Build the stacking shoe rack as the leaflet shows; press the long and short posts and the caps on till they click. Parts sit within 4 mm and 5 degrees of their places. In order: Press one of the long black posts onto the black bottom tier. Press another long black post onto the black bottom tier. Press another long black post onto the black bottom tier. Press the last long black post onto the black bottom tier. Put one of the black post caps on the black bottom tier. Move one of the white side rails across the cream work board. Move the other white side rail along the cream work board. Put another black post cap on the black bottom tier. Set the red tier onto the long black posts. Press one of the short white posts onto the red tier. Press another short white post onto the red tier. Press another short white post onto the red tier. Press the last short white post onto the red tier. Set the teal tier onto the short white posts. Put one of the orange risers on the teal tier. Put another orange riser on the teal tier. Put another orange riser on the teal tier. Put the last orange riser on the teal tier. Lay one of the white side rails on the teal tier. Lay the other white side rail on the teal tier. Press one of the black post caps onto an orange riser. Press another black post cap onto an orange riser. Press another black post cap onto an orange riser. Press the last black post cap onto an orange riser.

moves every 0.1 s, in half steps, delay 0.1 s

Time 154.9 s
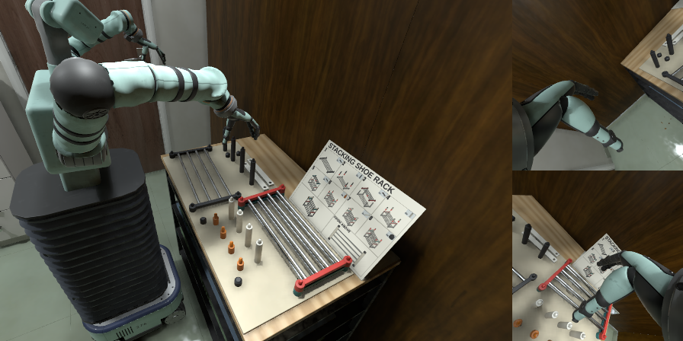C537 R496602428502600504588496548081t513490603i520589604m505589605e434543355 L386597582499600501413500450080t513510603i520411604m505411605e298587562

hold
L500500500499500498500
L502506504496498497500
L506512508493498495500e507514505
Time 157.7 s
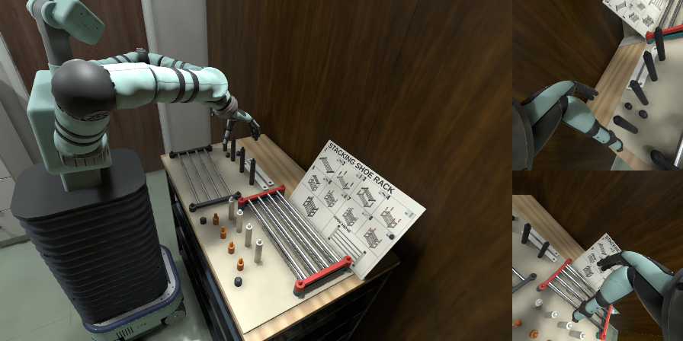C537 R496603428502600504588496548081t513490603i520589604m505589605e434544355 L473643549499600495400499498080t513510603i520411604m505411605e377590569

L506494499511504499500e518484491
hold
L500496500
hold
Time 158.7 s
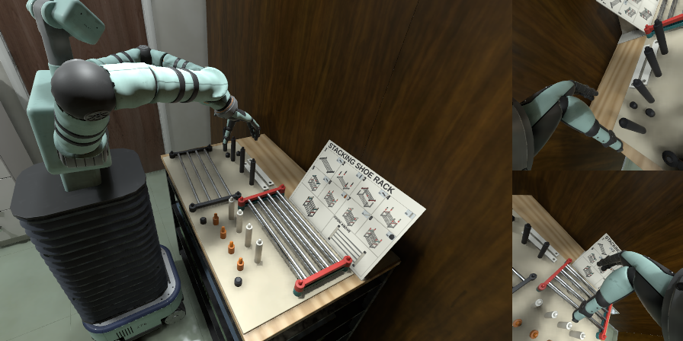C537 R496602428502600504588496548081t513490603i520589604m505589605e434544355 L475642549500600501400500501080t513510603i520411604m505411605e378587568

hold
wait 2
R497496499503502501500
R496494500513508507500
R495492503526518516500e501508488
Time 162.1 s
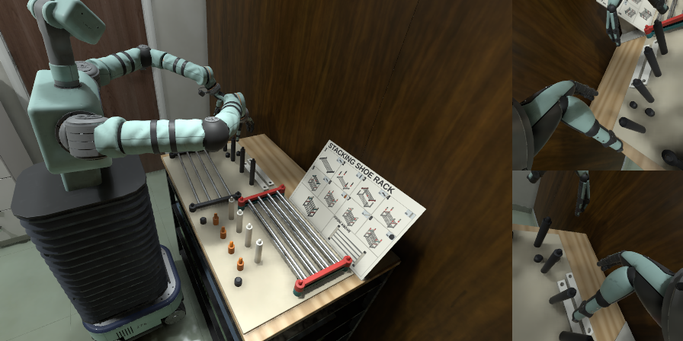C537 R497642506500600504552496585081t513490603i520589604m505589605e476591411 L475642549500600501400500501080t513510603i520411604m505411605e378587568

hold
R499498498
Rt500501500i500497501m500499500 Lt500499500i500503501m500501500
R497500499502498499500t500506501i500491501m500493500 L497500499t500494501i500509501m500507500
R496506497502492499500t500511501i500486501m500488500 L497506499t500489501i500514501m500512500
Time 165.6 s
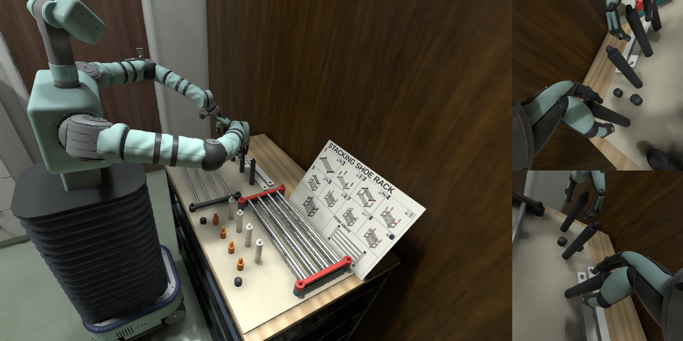C537 R496669506499600505528496596040t513513604i520565606m505566605e474610412 L474669549500600502400500501040t513487604i520435606m505434605e381601567

hold
R498496496
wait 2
R498502496498500501500t500506500i500494500m500495500 L501500497t500494500i500506500m500505500
R498506496t500511500i500488500m500489500 L501504497t500488500i500512500m500511500
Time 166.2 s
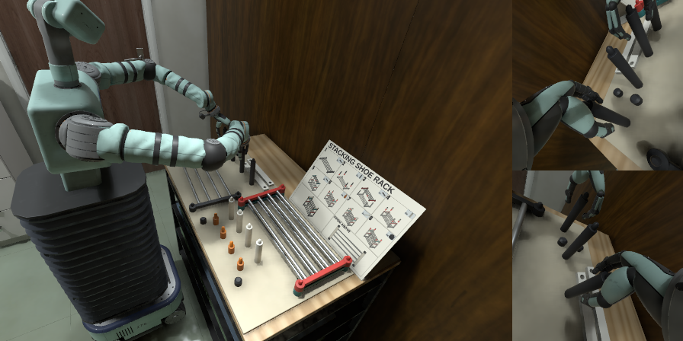C537 R496668506499600505528496596040t513513604i520565606m505565605e474610412 L474669549500600502400500501040t513487604i520435606m505435605e381601567

Rt500512500i500487500m500488500 Lt500488500i500513500m500512500
Rt500511500i500488500m500488500 L499498498t500489500i500512500m500512500
Rm500495500 Lt500494500m500505500
R499494498t500500499i500497499m500499499 L498494496t500501500i500503499m500501500
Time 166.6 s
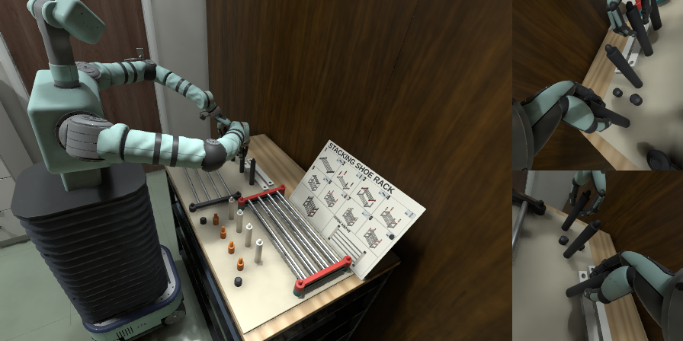C537 R496670506499600504528496596017t513523605i520552606m505553606e474610412 L475670549500600502400500501017t513477605i520447606m505447606e381602566

R499486498t501509497i499495498m500497498 L498488496t501491497i499505498m500503498
R496476497t502518493i498491496m500493496 L497476499t502482493i498509496m500507496
R491472491500496500500t502520493i498490496m500492496 L492466497500504500500t503476491i498511496m499510495
R485474481500492500500t502515495i498492497m499493497 L485460492500510500500t502478492
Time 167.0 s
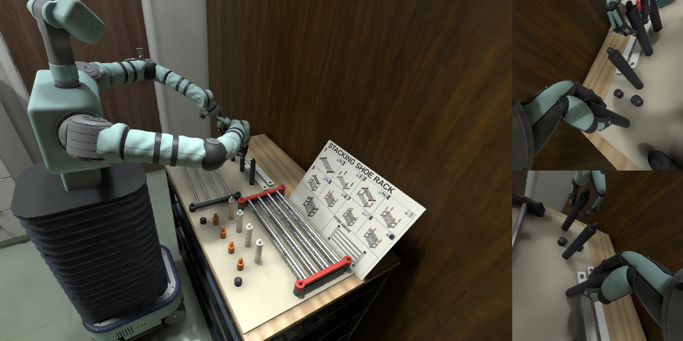C537 R496667505499600504528496596015t513525604i520551606m506552605e474608411 L474667549500600502400500501015t513476604i520449606m506448605e380600567

R472476460500484500500 L465458485500518500500i498513496m499511496
R459480438500478500500t502516495i498491497 L446462474500524500500i497513495
R448484421502474499500t502518494i498489496m500492497 L429470467498528501500t503478492m500510496
R440486412501470502500t502520493i498488496m500491497 L418480464498530501500
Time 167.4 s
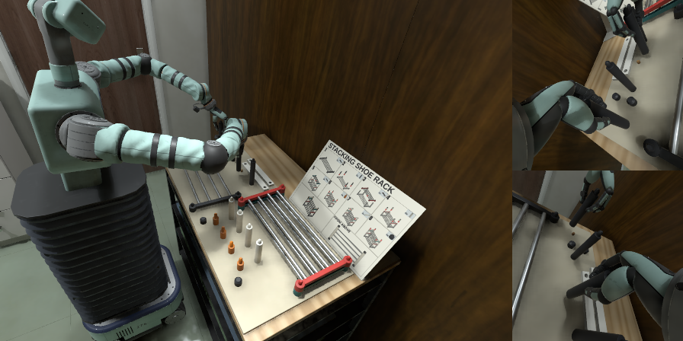C537 R489662495499600504515496599015t513525604i520552606m504552605e476606397 L466659545501600502401500516014t512475604i520449606m505449605e371594572

R436486407501468502500t502521492m500491496 L414486464498530501500
R436486407501468502500 L410492466498530501500
R437488409499468503500 L409494468498530501500
R438490411499468503500e480478423 L406496470498530501500
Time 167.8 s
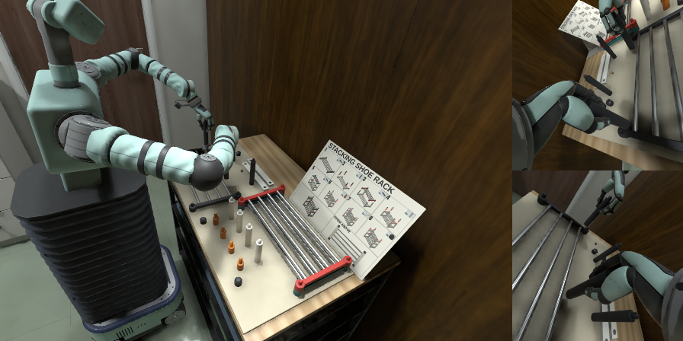C537 R476660476498600505492495600014t513525604i520552606m505552605e473603377 L447657537501600501407501537014t512475604i520449606m505449605e357592575

R439492410499470503500 L406498470498530501500
R438492408499472503500 L407498469498530501500e441484504
R438492408501472502500 L413498467498528501500e446484501
R442494411501472502500 L419498466498528501500e453486500
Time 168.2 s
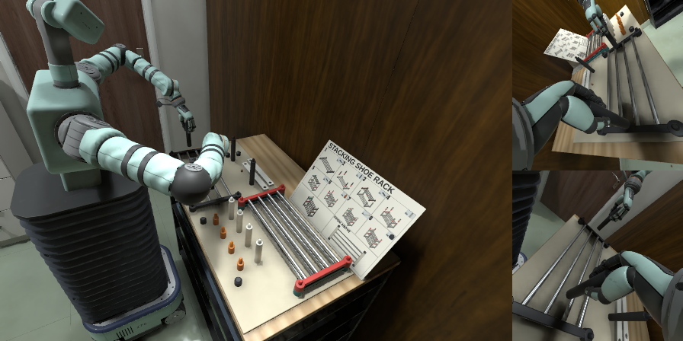C537 R462658456497600505471494595014t513525604i520552606m505552605e466597359 L427657530503600501418502557014t512475604i520449606m505449605e343588576

R450496422499476503500 L429500472498524501500e463486499
R460498440499480503500 L445504481498520501500e470492498
R472498460499484503500 L465504489498514501500
R483500475499490503500 L478506493500508500500
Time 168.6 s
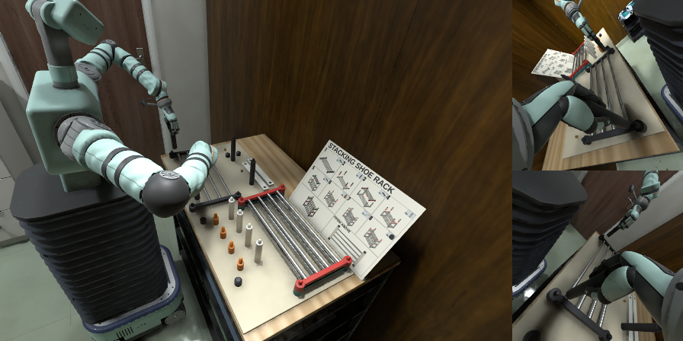C537 R452658440496600506455493589014t513525604i520552606m505552605e460593349 L413657524503600500428502570014t512475604i520449606m505449605e336586576

hold
hold
hold
R496498497499498503500 L498502501496500502500
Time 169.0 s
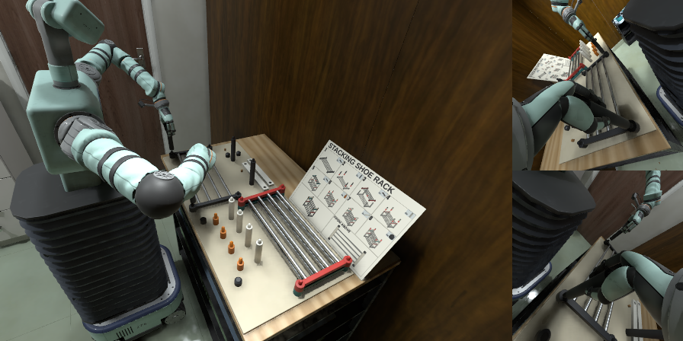C537 R451658438495600505453493588014t513525604i520552606m505552605e459593349 L412658524503600500430502571014t512475604i520449606m505449605e335586576

R495498498497498504500 L496506502495500503500
R496500500497500504500t501520493i498487495 L498504501
R497504499 L498502501
R498510496 L497506499
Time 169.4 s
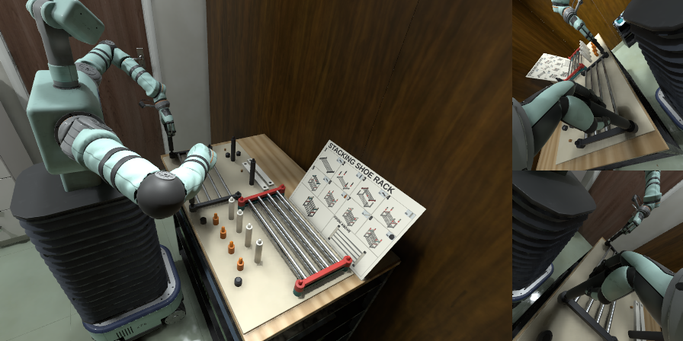C537 R450659438492600504452493588014t513525604i520551606m505552605e460593349 L411660524502600497430503571014t512475604i520449606m505449605e336587576

R498514496 L498514496
R497516499 L499518498
R496518502 L497518499
R498518501 L497518499
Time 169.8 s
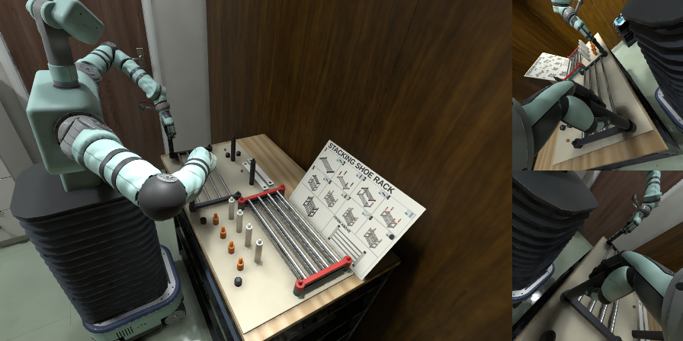C537 R450662438492600503452493588014t512525604i520551605m505552605e460596350 L411663524502600497430503571014t512475604i520449606m505449605e337589576

R499516498 L497516499
R498512496 L497512499
hold
R499510498 L498510501500502500500
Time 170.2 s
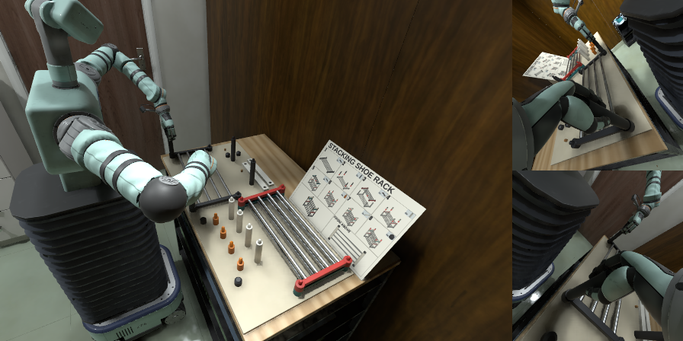C537 R450664438493600504452493588014t511525604i520551605m504552604e460597350 L411665524502600497430503571013t512475604i520449605m505449605e337590576

hold
L498510501
Rt502515495i498492497m500493497 Lt502483495i499510497m500508497
R499504498t501505499i499497499m500497499 L498504501t501494499i500503499m500503499
R497498499t500499500i500501500m500501500 L499500503t500501500i500499500m500499500
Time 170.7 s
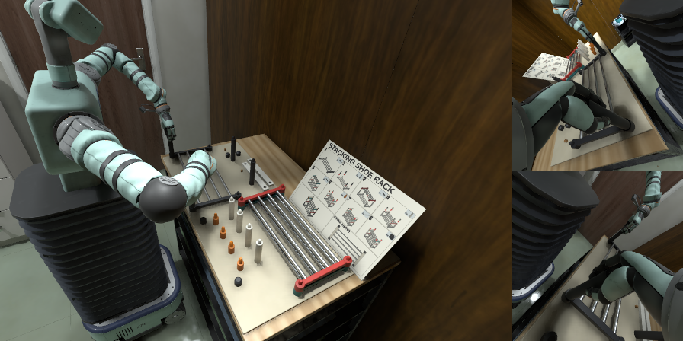C537 R450664438492600504452493588014t512525604i520551605m504553604e460597350 L411665524502600497430504572014t513476604i520449606m505448605e337590576

R497498499t500499500i500501500m500501500 L498500501t500501500i499499500m500499500
Rt500499500i500502500m500502500 Lt500502500i499499500m500498500
Rt500498500i500502500m500502500 L497498499t500502500i499498500m500498500
R496496497t500494500i500507500m500506500 L497496499t500506500i500493500m500494500
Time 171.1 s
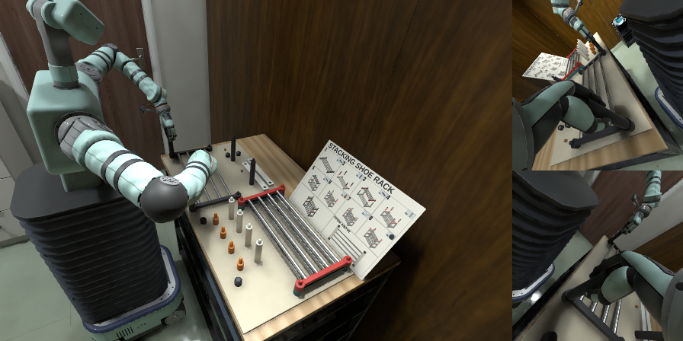C537 R450664438492600503452493588019t511523604i520554605m504555604e460597350 L411665524502600497430503572019t513478604i520446606m505446605e337590576

R497488499t501489500i500512500m500512501 L497486499t500510500i500486499m500488500
R497476499t501491501m501509501 L499474498500498500500t500508500i500489499
R500458500500504500500 L499452498500494500500m501493500
R505442502500508500500t501499500 L504434498500490500500i500499500
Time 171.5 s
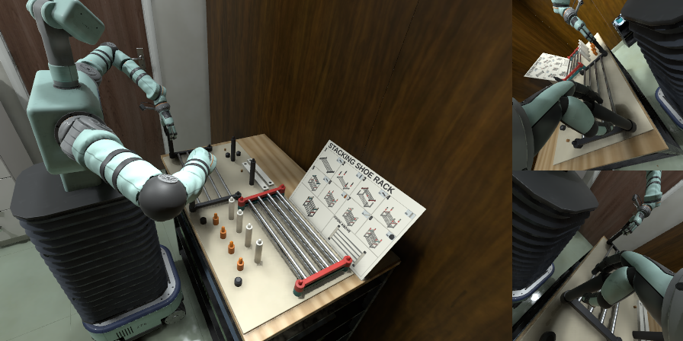C537 R450659438492600504453493588040t512513605i520565605m505565605e459593349 L412659524502600497429503570039t513486604i520434605m505435605e335587576

R515440508499514498500 L515430499500486500500
R527444517499520498500 L532434501500480500500
R549456529500524500500 L552448504501476502500
R568468539500526500500 L571466510501474502500
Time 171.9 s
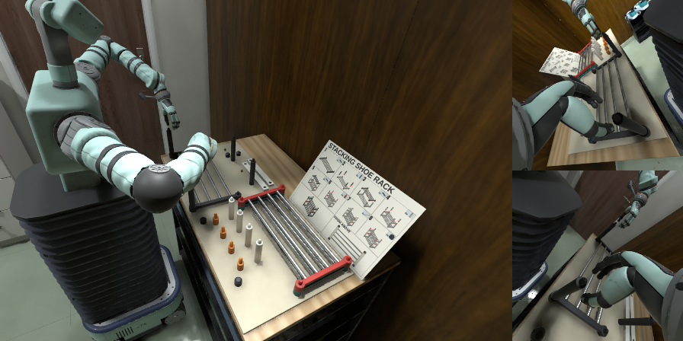C537 R457648442494600504466494594039t513514604i520566605m505565605e460588350 L419646525502600498420502559040t513487604i520434605m506434605e337582575

R578480545499526498500e528502537 L586482514500474500500
R580490546499526498500 L595496514502476499500
R580496549501526497500 L597508513502476499500
R578502550501526497500 L597514508502476499500e591520489
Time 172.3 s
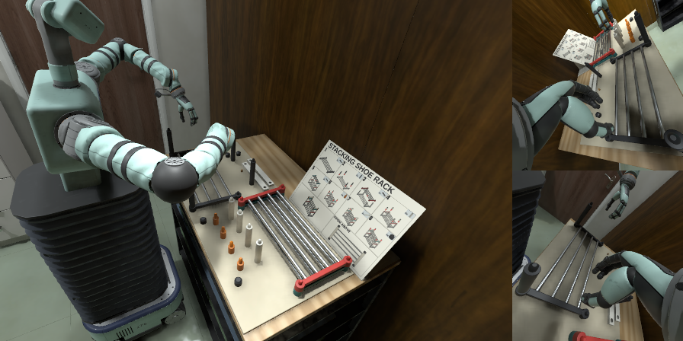C537 R475645453494600504485495599039t513514604i520566605m505565605e466590359 L439645529501600499410501543040t513487604i520434605m506434605e353585575

R577504552500524496500 L597514499502476499500e590518482
R575506558500524496500 L596514493504474498500e589520476
R572510564500528496500 L594514489504472498500e588520470
R566516567501528497500 L593518488502472499500e588522465
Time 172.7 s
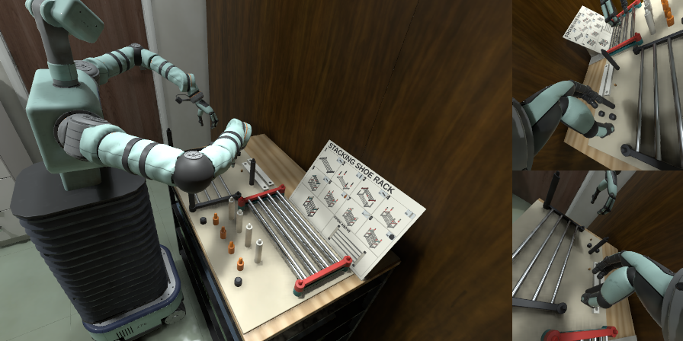C537 R492647466496600504504496600039t513513604i520566605m505565605e472594372 L461648529500600500403500525040t513487604i520434605m506434605e373588571

R560516568501528497500 L594516489502474499500
R554514564500526496500 L589514490504476498500
R544512554500522496500 L575510492504480498500
R530512541500516496500 L558512495502484499500
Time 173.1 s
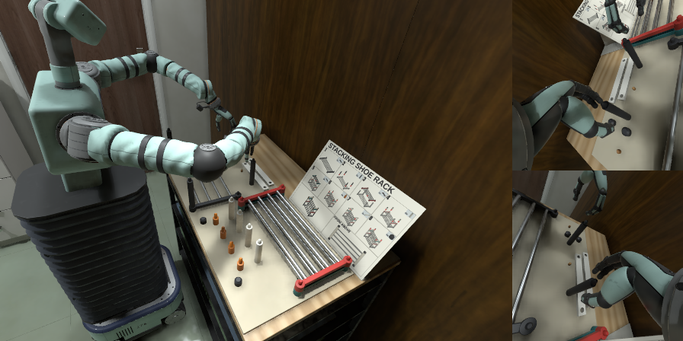C537 R505651480497600504523497597039t513513604i520566605m505565605e476598387 L481652527499600501400499507040t513487604i520434605m506434605e390592561

R518510527500510496500 L537512497501488497500
R510508515499508498500 L518510500503492496500
R503504505 L506506499
R498500501
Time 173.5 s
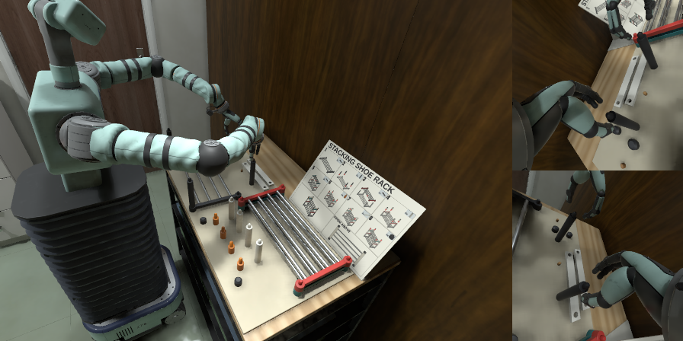C537 R508653484498600504529497596039t513513604i520566605m505565605e477599392 L486654527500600501400500501040t513487604i520434605m506434605e395594558

L497498499500500500500
hold
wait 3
L496498502
R496498502
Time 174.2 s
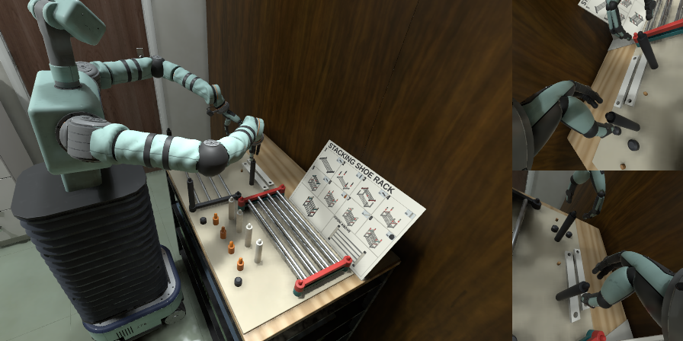C537 R508653484499600504529497596039t513513604i520566605m505565605e477599392 L486654527499600501400499501040t513487604i520434605m506434605e395594558

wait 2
R497496499
hold
R497504499 L497504499
R497520499502500499500 L496516497
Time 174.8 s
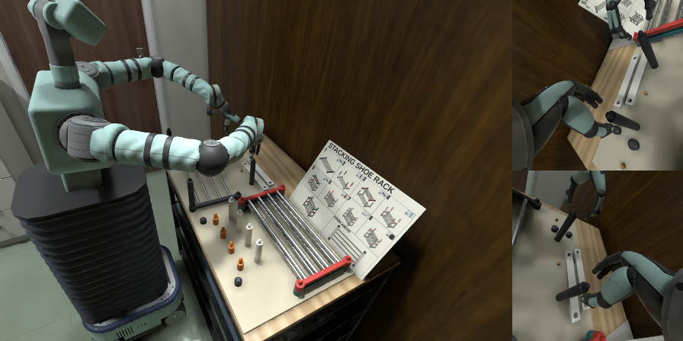C537 R508653484499600504529497596039t513513604i520566605m505565605e477599393 L486655527499600501400499501040t513487604i520434605m506434605e395595558

R497538499 L495534498
R497554499e497526511 L496552500
R496556497 L497554499
R496542497 L498544496
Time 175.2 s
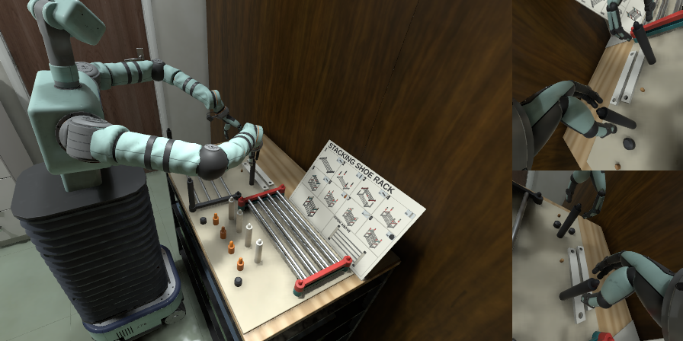C537 R508663484499600505529496596039t513513604i520566605m505565605e476604394 L486664527499600501400499501040t513487604i520434605m506434605e395601556

R498526496 L496526497
R497508499 L497508499
hold
hold
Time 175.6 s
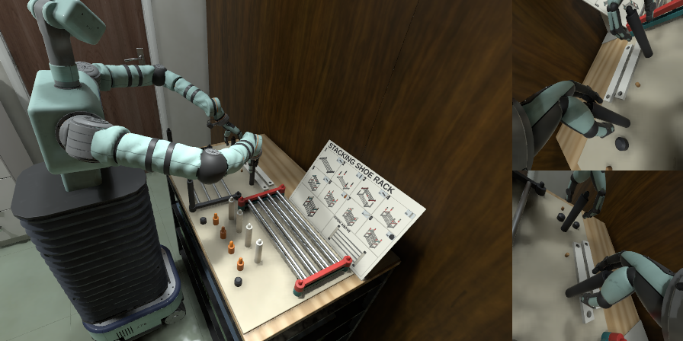C537 R508669484499600505529496596039t513513604i520566605m505565605e476607394 L486669527499600501400499501040t513487604i520434605m506434605e395603556

R499500503499500498500t500503500i500497500m500497500 L497500499t500497500i500503500m500502500
R500504504t500508500i500491500m500492500 L497504499t500491500i500508500m500508500
Rt500512500i500488500m500488500 Lt500488500i500512500m500512500
Rt500511500i500487500m500488500 Lt500489500i500512500m500512500
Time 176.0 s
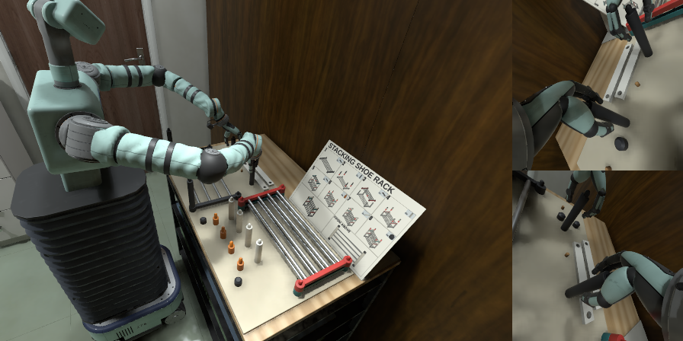C537 R508670484499600504528496596030t513518604i520560606m505560605e476607395 L486670527499600501400499501030t513482604i520439605m506439605e395604556

Rt500510500i500494500m500495500 Lt500490500i500510500m500511500
R497494499t500498500i500496500m500497500 L497494499t500496499i500502499m500502499
R497488499t501506498i499496498m500496498 L497488499t501488496i499504498m499504497
R497480499t502515495i498491497m500492496 L498478501t502479491i498507496m499507495
